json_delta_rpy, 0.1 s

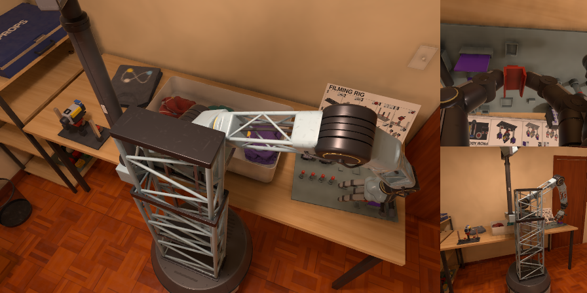R 236 -677 105, 26 7 -96, -14 99 4, 21, tips 0 -23 175, 30 95 176, 0 21 177, -30 99 175. Base. Camera -507 -310 1181, 57 22 -79, 36 -93 0

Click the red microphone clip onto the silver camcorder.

{"arm": {"position": {"x": 0.1, "y": 0.2, "z": 3.4}, "grip": 0.04}}
